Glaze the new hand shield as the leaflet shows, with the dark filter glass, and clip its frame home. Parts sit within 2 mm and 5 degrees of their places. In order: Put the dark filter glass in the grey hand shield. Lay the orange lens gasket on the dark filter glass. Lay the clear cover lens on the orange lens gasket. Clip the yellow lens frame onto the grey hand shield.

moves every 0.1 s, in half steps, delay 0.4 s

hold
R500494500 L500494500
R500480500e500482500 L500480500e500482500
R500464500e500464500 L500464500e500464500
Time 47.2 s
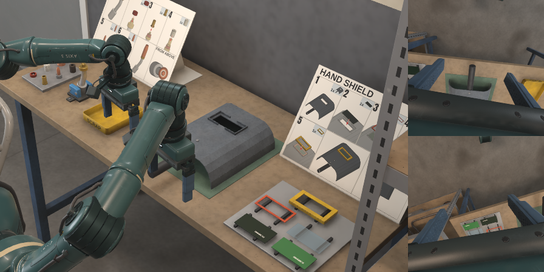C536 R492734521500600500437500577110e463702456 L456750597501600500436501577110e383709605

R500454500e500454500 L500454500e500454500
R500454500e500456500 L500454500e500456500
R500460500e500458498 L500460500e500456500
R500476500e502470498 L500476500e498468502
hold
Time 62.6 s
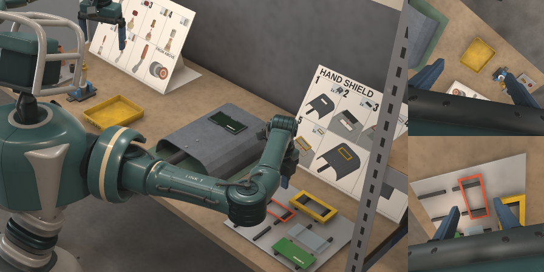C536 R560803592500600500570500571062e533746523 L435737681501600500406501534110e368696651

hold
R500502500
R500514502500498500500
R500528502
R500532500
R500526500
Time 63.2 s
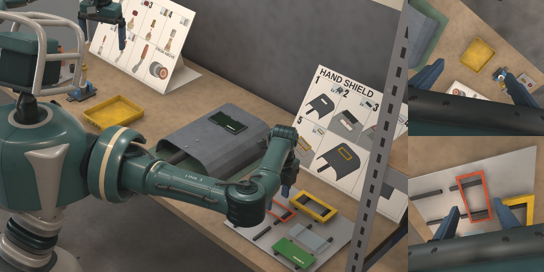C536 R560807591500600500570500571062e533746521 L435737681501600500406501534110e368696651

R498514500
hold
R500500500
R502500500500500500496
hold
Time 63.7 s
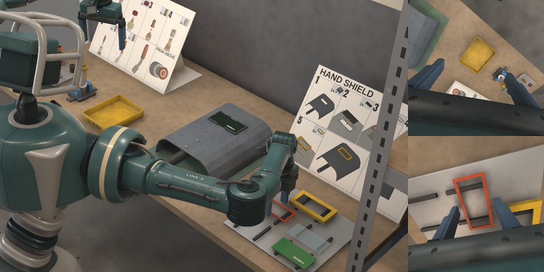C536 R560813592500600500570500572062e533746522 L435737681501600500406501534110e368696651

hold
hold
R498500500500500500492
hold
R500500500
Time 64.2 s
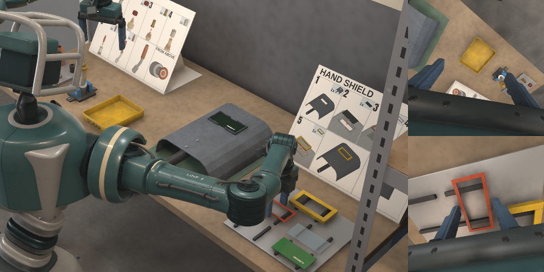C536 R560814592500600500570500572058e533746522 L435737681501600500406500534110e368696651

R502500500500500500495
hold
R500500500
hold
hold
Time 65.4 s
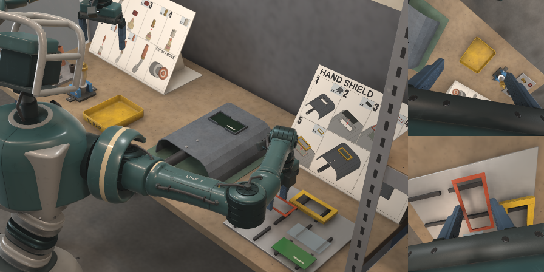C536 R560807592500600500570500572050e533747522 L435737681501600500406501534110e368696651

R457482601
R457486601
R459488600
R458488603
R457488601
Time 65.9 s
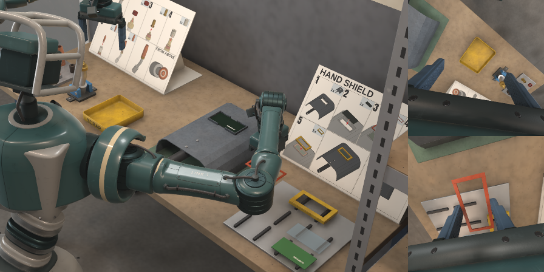C536 R552793612500600500570500572050e538750536 L435737681501600500406500534110e368696651

R457486601
R459488600
R459488600
R459490598e470486594
R461502590
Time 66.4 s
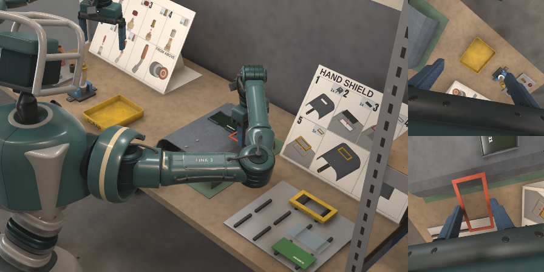C536 R541789639500600499570501572050e541753563 L435737681501600500406500534110e368696651

R469518578
R481534549
R492540520
R499528504
hold
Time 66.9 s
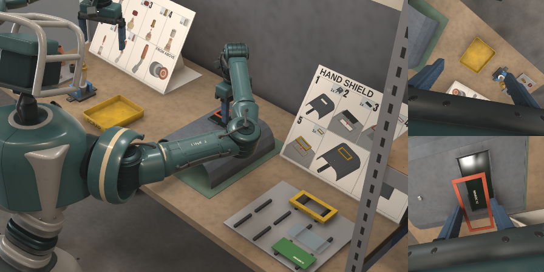C536 R530788664500600499570501572050e534752589 L435737681501600500406500534110e368697650

hold
hold
hold
hold
R500502500
R500504500500502500500
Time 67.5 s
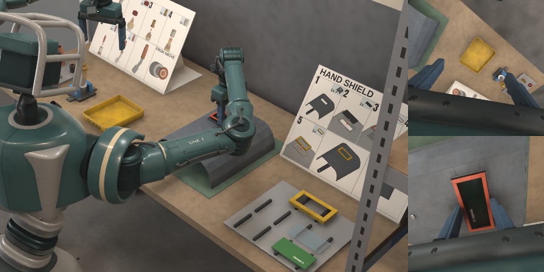C536 R528795669500600500570500572050e531754595 L435737681501600500406500534110e368697650

R500512500
R500516500
hold
R500504500
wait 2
R500502500500500500512
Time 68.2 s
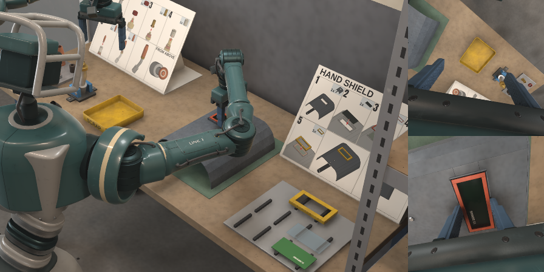C536 R528797669500600500570500571050e531755595 L435737681501600500406501534110e368697650

hold
hold
R500502500
hold
hold
R500478500
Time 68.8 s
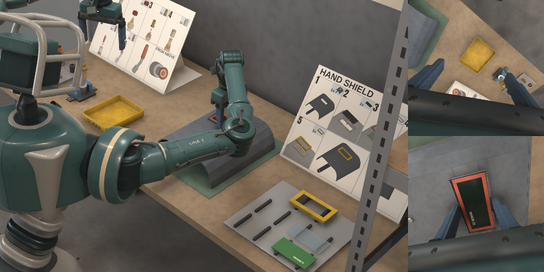C536 R528797669500600500570500571062e531755595 L435737681501600500406501534110e368697650

R503454493
R514444471
R527454443
R539478421
R545498411
R546510405
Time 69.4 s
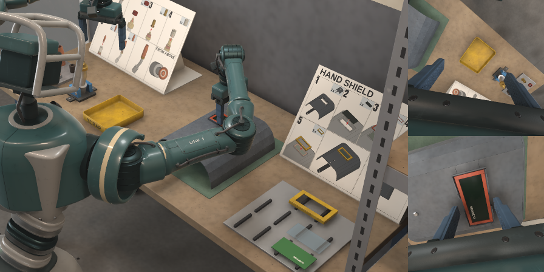C536 R529791668500600500570500571062e531753595 L435737681501600500406501534110e368697650

R546512405
R544512407
R546512405
R546512407
R546512407
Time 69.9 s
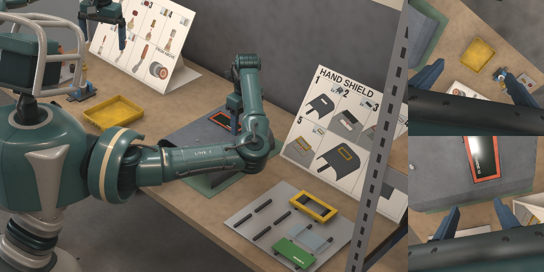C536 R540788645500600500570500571062e539752575 L435737681501600500406501534110e368697650

R546512405
R546510405
R546510405
R546512405
R546512405
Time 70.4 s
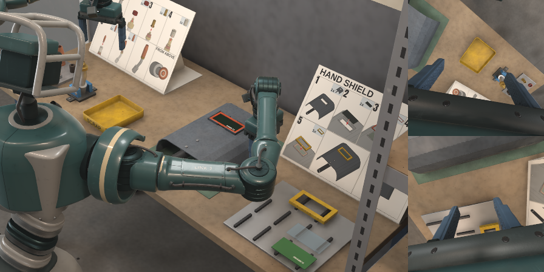C536 R552791620500600500570500571062e541752550 L435737681501600500406501534110e368697650

R546510407
R548510406
R548512404
R546512405
R543516410
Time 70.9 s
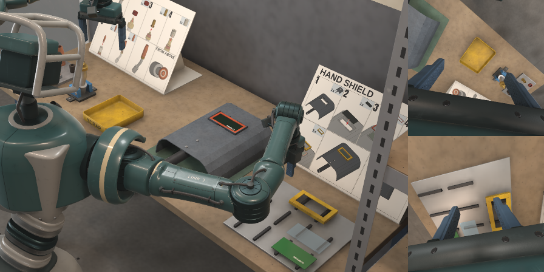C536 R564794595500600500570500571062e536749528 L435737681501600500406501534110e368697650

R537530423
R530546437
R519550463e494506489
R509542484
R502526498
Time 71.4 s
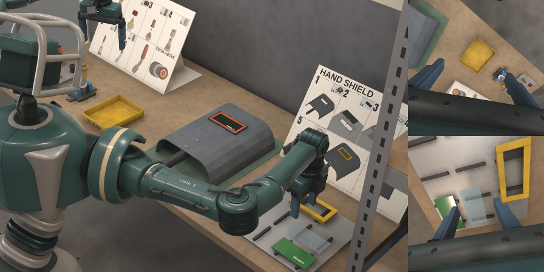C536 R576798570500600500570500571062e528744514 L435737681501600500406501534110e368697650

hold
hold
hold
R500514502
R501528504500498500500
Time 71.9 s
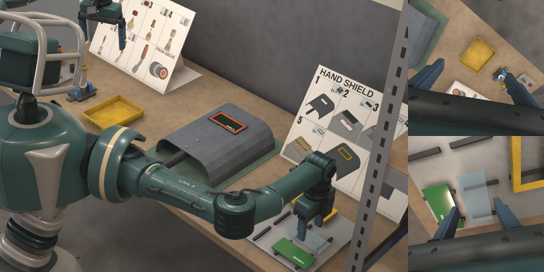C536 R580808563500600500570500571062e526745511 L435737681501600500406501534110e368696651

R500532502
R500526500
R500514500
hold
hold
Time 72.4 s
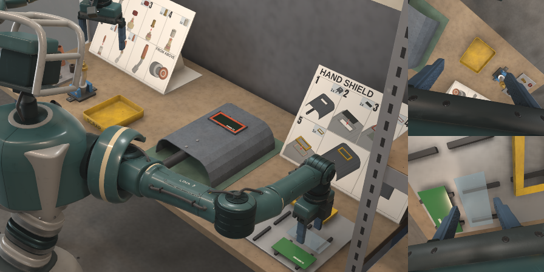C536 R580811564500600500570500572062e526745511 L435737681501600500406501534110e368696651

R500500500500500500496
hold
hold
hold
R500500500500500500492
hold
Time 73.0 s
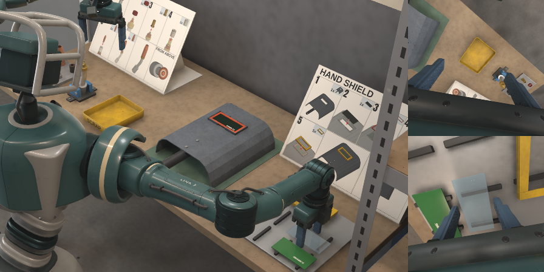C536 R580814564500600500570500572059e527745512 L435737681501600500406501534110e368696651

R500500500500500500495
hold
hold
hold
R500476500
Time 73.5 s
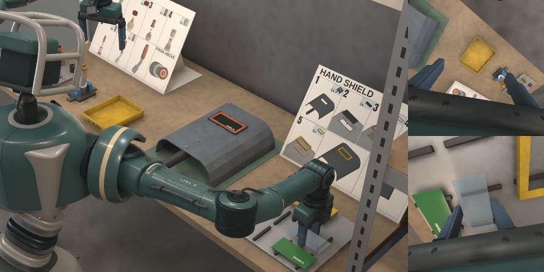C536 R580814564500600500570500572050e527745512 L435737681501600500406501534110e368696651

R498450502
R493426514
R484416532
R471430559
R462456581
R456478595
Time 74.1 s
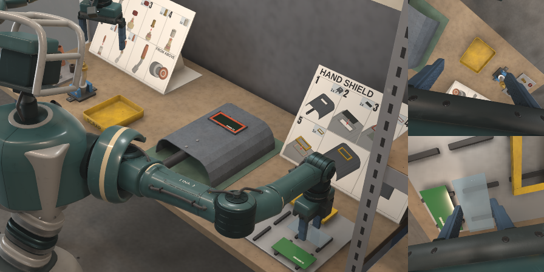C536 R579807564500600500570500572050e526744511 L435737681501600500406500534110e368696651

R454488595
R451492598
R451492598
R453490598
R455490597
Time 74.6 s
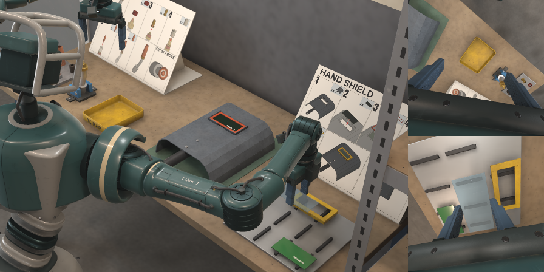C536 R570793583500600500570500572050e531745518 L435737681500600500406500534110e368696651

R453490598
R453490598
R453490598e514510587
R453492598e507506593
R452490596e501504594
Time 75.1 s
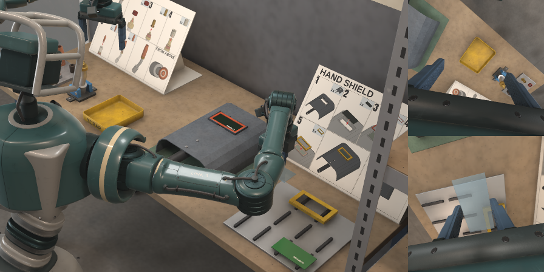C536 R558791609500600500570500572050e538750535 L435737681500600500406500534110e368696651

R451492598e495502593
R453492598502500500500
R454490595
R452490596
R454494595
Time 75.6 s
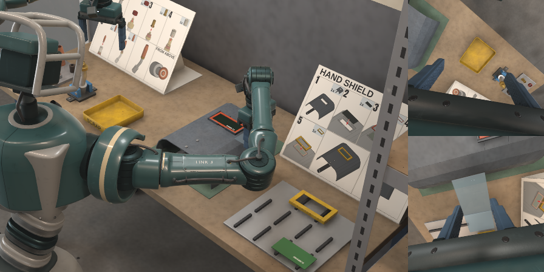C536 R545789635500600500570501572050e541753560 L435737681500600500406500534110e368696650

R457508588
R464522573
R479536545
R492540520
R499528504
